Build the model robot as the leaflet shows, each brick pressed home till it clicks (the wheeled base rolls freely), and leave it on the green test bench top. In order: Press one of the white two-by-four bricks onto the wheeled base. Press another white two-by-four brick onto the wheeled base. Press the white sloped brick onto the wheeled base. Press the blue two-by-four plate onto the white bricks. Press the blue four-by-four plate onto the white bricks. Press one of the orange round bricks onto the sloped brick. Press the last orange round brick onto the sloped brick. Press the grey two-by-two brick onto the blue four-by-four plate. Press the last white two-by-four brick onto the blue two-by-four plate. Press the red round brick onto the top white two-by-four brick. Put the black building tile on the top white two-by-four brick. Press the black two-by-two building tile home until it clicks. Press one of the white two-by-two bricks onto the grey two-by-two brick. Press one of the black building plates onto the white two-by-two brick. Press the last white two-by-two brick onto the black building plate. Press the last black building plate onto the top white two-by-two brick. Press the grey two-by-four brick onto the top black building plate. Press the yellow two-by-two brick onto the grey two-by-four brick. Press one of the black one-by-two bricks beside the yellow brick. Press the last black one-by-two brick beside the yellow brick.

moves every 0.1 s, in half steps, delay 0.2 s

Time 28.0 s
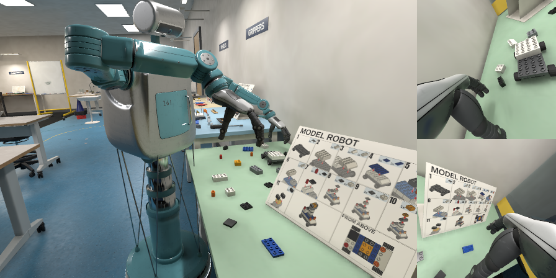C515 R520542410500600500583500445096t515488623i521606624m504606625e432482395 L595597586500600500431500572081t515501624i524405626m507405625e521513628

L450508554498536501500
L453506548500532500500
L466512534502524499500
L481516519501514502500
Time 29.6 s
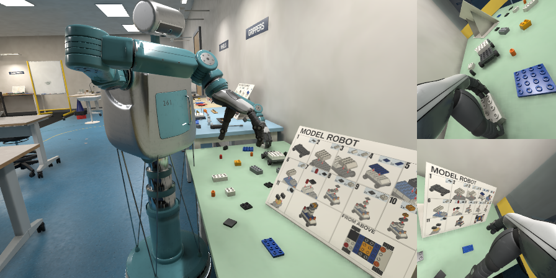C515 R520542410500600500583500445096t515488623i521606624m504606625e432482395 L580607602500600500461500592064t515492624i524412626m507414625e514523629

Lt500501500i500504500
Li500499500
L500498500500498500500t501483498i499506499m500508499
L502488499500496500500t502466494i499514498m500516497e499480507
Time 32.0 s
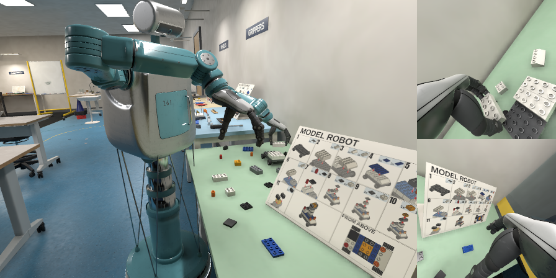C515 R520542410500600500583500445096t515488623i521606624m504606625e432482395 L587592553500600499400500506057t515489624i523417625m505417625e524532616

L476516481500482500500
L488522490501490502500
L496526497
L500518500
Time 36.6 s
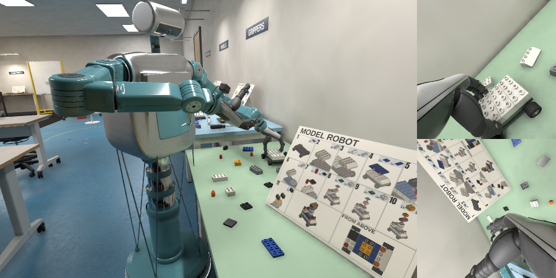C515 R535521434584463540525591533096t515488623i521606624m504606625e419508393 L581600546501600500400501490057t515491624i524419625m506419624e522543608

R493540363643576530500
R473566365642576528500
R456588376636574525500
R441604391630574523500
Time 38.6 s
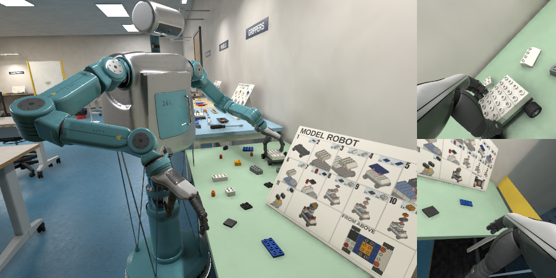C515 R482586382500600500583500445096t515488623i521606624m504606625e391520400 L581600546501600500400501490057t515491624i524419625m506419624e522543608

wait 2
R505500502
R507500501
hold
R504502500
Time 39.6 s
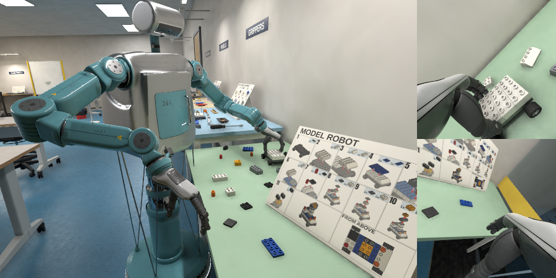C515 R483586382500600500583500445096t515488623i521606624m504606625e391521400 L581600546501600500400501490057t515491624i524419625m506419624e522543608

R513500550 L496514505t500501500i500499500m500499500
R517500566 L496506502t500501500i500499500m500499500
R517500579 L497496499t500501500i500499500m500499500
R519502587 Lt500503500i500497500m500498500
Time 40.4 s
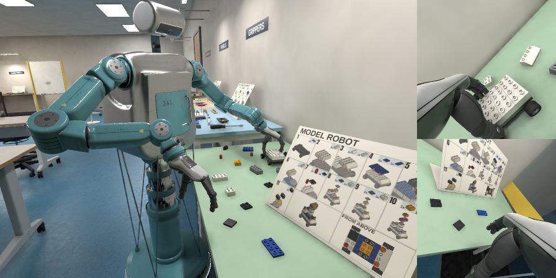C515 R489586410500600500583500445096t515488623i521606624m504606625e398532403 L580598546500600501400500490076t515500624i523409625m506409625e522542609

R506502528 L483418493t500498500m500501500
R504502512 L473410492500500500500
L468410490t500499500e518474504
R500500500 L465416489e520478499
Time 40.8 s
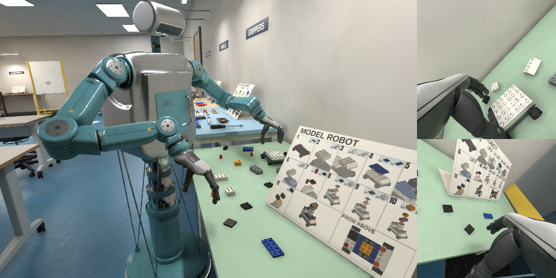C515 R490587417500600500583500445096t515488623i521606624m504606625e400536405 L576581545500600500400500490076t515499624i523408625m506408625e525537611

L469426489e519486492
L473438492
L478454493
L486468494500500500500
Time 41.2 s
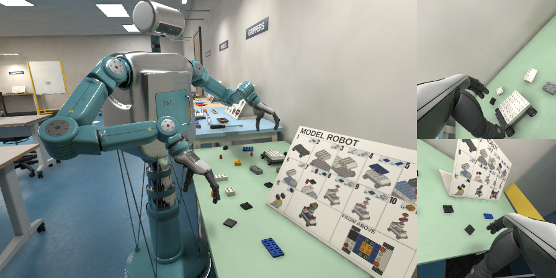C515 R490586417500600500583500445096t515488623i521606624m504606625e400535405 L570564543500600500400500490075t515498624i523408625m506408625e528533610

L491482496
L497492499
hold
hold
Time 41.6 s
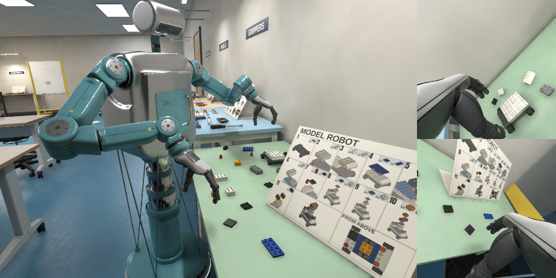C515 R490586417500600500583500445096t515488623i521606624m504606625e400535405 L568560542500600500400500490075t515498624i523408625m506408625e530533609

L500502500
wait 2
R497502499 L499502498
hold
R498500501
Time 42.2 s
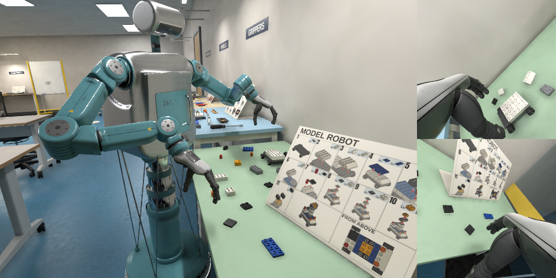C515 R490587416500600500583500445096t515488623i521606624m504606625e400535405 L568560542500600500400500490075t515498624i523408625m506408625e530533609

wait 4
Ri501500500m501500500
Ri502500500m502500500
Ri502500500
hold
hold
hold
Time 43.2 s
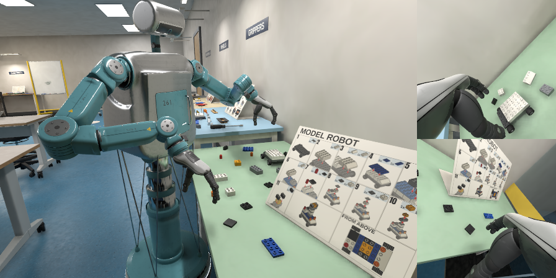C515 R490587417500600500583500445096t515488623i523606624m506606625e400535405 L567560542500600500400500490075t515498624i523408625m506408625e530533609

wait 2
B500500504
B500500511
B500500518
B500500524
B500500531
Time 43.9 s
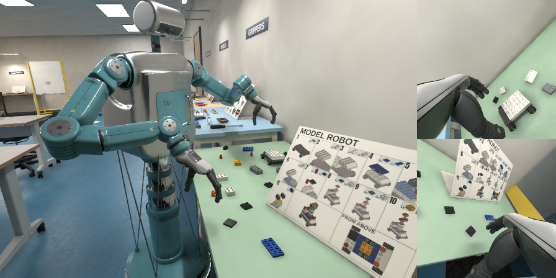C515 R494587419500600500586500448096t515488623i523606624m506606625e404535404 L567560547500600500401500486075t515498624i523408625m506408625e527533612

B500500537
R500500500 B500500543
B500500549
B500500555
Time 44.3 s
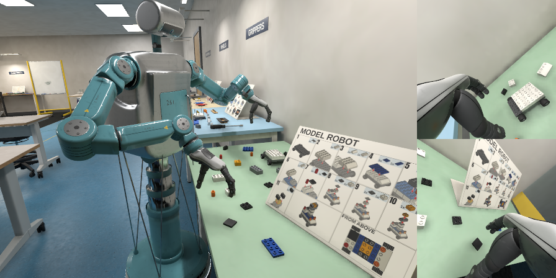C515 R505587426500600500590500457096t515488623i523606624m506606625e418535401 L564560561500600500403500476075t515498624i523408625m506408625e517533622

B500500559
B501500563
B501501568
B500501572
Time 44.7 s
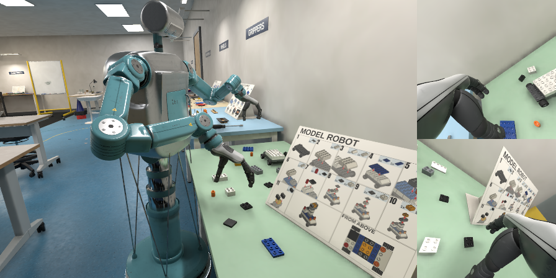C515 R522587440500600500597500475096t515488623i523606624m506606625e441535400 L555560584500600500409500459075t515498624i523408625m506408625e498533635

B500500575
B500500577
B500500579
B500500580
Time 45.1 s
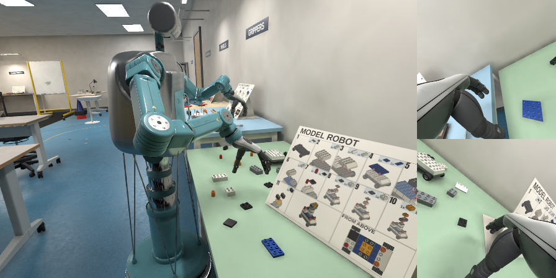C515 R540587463500600500600500498096t515488623i523606624m506606625e470535406 L538560611500600500421500439075t515498624i523408625m506408625e471533647

B500500581
L500500500 B500500581
B501500581
B501501580
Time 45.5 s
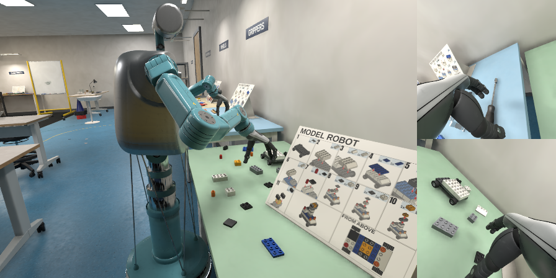C515 R552587492500600500597500523096t515488623i523606624m506606625e499535419 L514560634500600500439500421075t515498624i523408625m506408625e439533653

B500501578
B500500576
B500500574
B500500570
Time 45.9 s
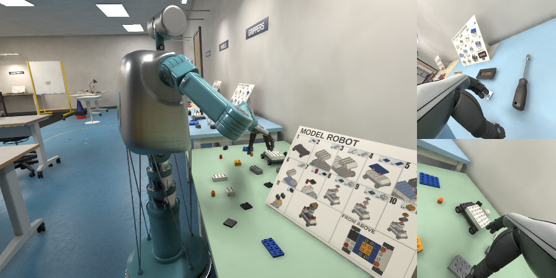C515 R557587522500600500589500546096t515488623i523606624m506606625e524535438 L485560651500600500460500408075t515498624i523408625m506408625e408533650

B500500566
B500500562
B500500558
B500500552
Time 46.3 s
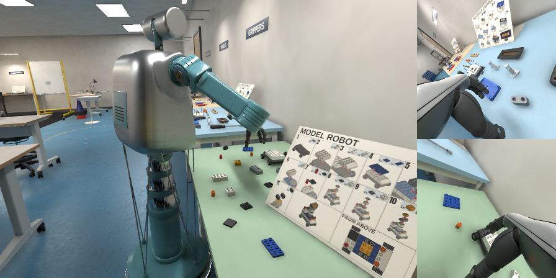C515 R555587548500600500577500564096t515488623i523606624m506606625e540535459 L457560659500600500480500402075t515498624i523408625m506408625e382533642

B501500546
B501500541
B500500535
B500500528
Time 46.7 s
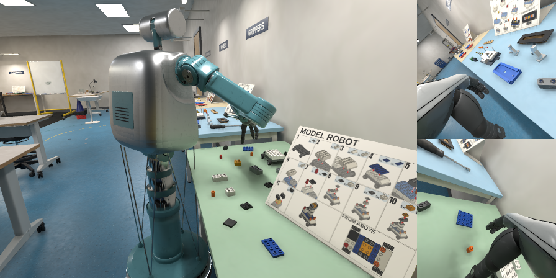C515 R551587566500600500567500575096t515488623i523606624m506606625e549535475 L438560661500600500495500400075t515498624i523408625m506408625e366533633

B500500522
B500500515
B500500508
hold
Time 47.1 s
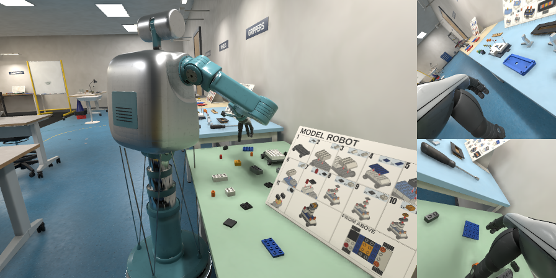C515 R547587574500600500561500579096t515488623i523606624m506606625e552535484 L428560661500600500503500400075t515498624i523408625m506408625e359533628

hold
hold
hold
R517492497500494500500t500502501i500495501m500498500
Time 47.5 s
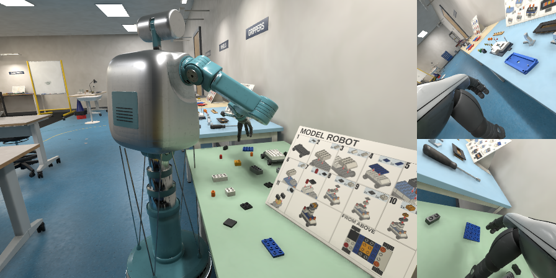C515 R547587575500600500561500579096t515488623i523606624m506606625e553535484 L427560661500600500503500400075t515498624i523408625m506408625e358533627

R538484493500488500500t500507501i500492501m500492500
R558476487500482500500t500510501i501493501m500489500
R569472483500478500500t500506501i501495500m500495500
R583470479500474500500m500496500
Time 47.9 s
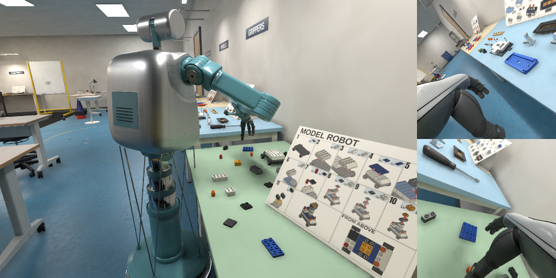C515 R554584573500600500554500584090t515493624i523598625m506599625e555529480 L427560661500600500503500400075t515498624i523408625m506408625e358533627

R591472472500472500500
R595478467500472500500
R593486460500472500500t500500499
R592496454500470500500i500498500m500498500
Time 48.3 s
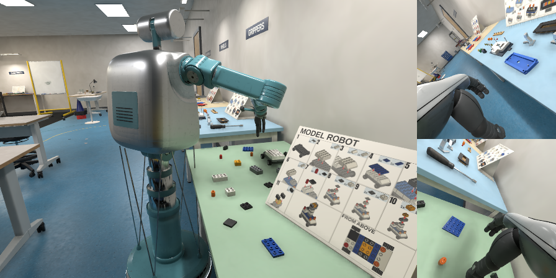C515 R573578568500600500536500593084t515497625i524595625m506595625e558516474 L427560661500600500503500400075t515498624i523408625m506408625e358533627

R589506449500470500500t500508501i499495501m500495500
R582516442500470500500t500501500i499500500m500499500
R574526437500470500500i500502500m500502500
R564532429500470500500
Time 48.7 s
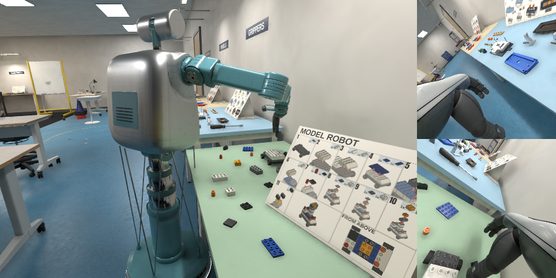C515 R593579557500600500515500599076t515501625i523592626m506592625e559512472 L427560661500600500503500400075t515498624i523408625m506408625e358533627

R553536422500470500500
R539536415500470500500
R523536408500470500500
R504534405499470498500
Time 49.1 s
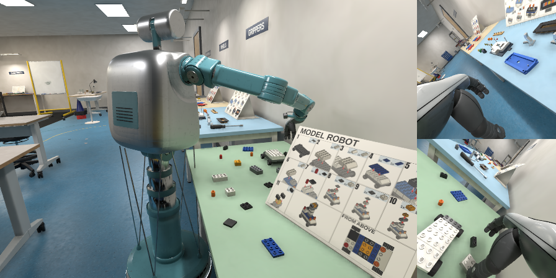C515 R604586540499600500493500600081t515498625i524595626m506595625e558516473 L427560661500600500503500400075t515498624i523408625m506408625e358533627

R490534405499470498500
R482532407499472498500
R479530414500474500500
R479526426498476501500
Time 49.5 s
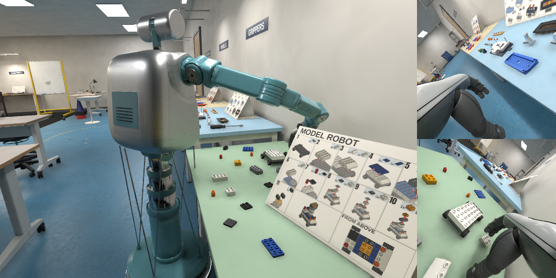C515 R603594518500600500470500595081t515498625i524595626m506595625e556516469 L427560661500600500503500400075t515498624i523408625m506408625e358533627

R482524438498480501500
R488524458500486500500
R492524476500490500500
R496514490
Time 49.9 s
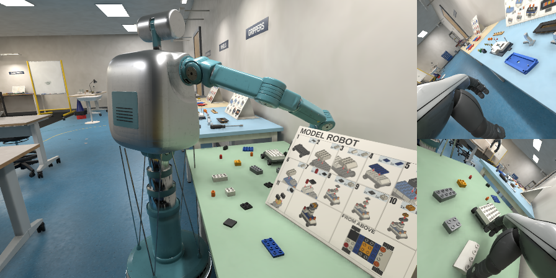C515 R600599506500600501458499591081t515498625i524595626m506595625e555518467 L427560661500600500503500400075t515498624i523408625m506408625e358533627

hold
R500500500
hold
R500504500t500502500i500498500m500497500
R501516502t500504500i500496500m500495500
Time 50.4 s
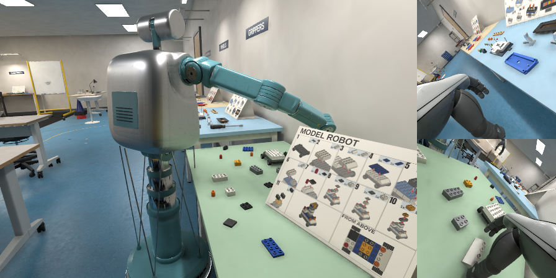C515 R600600505500600500456499590081t515498625i524595626m506595625e555519468 L427560661500600500503500400075t515498624i523408625m506408625e358533627

R503528501497500499500
R503534501t500504500i500496500m500495500
R500530500t500503500i500496500m500495500
R500518500t500503500i500496500m501495500
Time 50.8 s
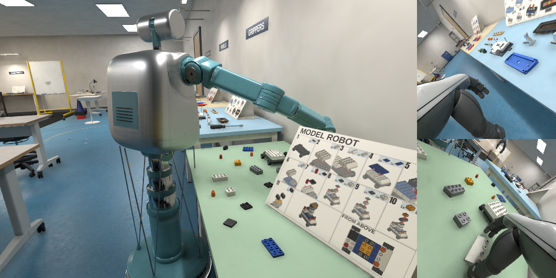C515 R600605505500600499456500590073t515503625i524591626m506590625e554523471 L427560661500600500503500400075t515498624i523408625m506408625e358533627

Rt500503500i500496500m501495500
R500502500t500503500i500496500m500495500
Rt500504500i500496500m500495500
Ri500496500m500499500
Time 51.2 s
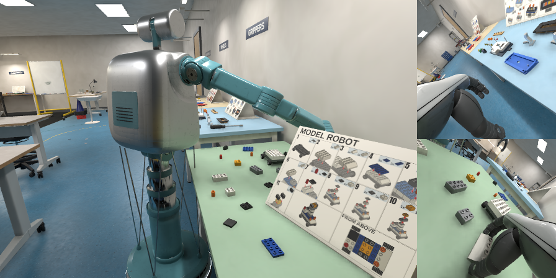C515 R600608505500600499456501590063t516506625i524585626m506583625e554525473 L427560661500600500503500400075t515498624i523408625m506408625e358533627

Rt500499500i500496500
R500498500i500499500
R502486503500506500500t500516499i499494499m500492498
R505474508502512499500t502534495i499486498m499484496e502470477
R510472524502522499500t503545489i498479496m499479494
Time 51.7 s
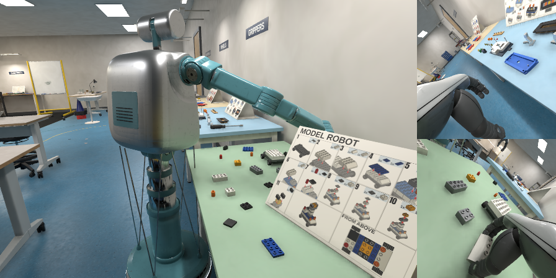C515 R600608505500600499457501590062t515505625i524582626m507583625e554524472 L427560661500600500503500400075t515498624i523408625m506408625e358533627

R516476540501532502500
R519482549501536502500t503544488i498477496m499477494
R523482552500536500500
R518484552500536500500
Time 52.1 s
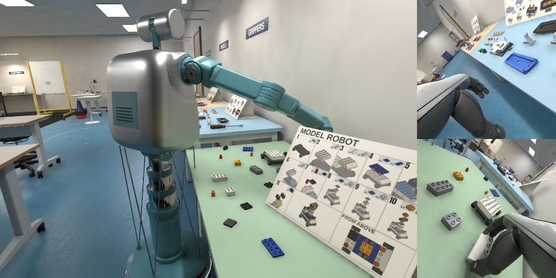C515 R602602512500600499474500597057t515509625i523582625m506581625e555519469 L427560661500600500503500400075t515498624i523408625m506408625e358533627

R514484553502538499500
R511484552502538499500
R508486554500538500500
R506486555500538500500
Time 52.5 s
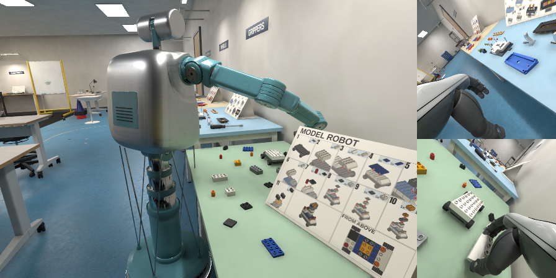C515 R606599523500600500502500600057t516509625i523582625m506581625e555516468 L427560661500600500503500400075t515498624i523408625m506408625e358533627

R505486556500538500500
R503486554500536500500
R502484556500536500500
R499484555500538500500
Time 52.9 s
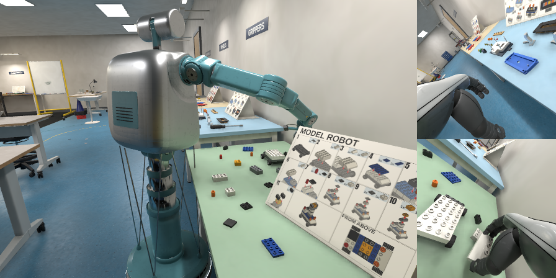C515 R607595536500600499532501595057t516509625i523582625m506581625e557514469 L427560661500600500503500400075t515498624i523408625m506408625e358533627

R497486556502538499500
R495486555502538499500
R493486554501538502500
R489486554500540500500
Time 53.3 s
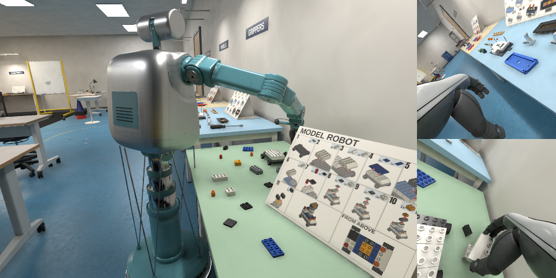C515 R607593547500600499554501584057t516509625i523582625m506581625e558515473 L427560661500600500503500400075t515498624i523408625m506408625e358533627

R482488551500540500500
R474488545502538499500
R462492533500538500500
R451498516500538500500
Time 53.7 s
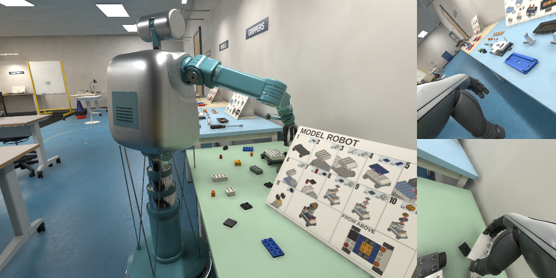C515 R603590558499600500576501565057t516509625i523582625m506581625e559520478 L427560661500600500503500400075t515498624i523408625m506408625e358533627

R446502501500538500500t501544488i499477496m500477494
R447504486500538500500e496510498
R446506482500538500500e497510499
R447510479500536500500
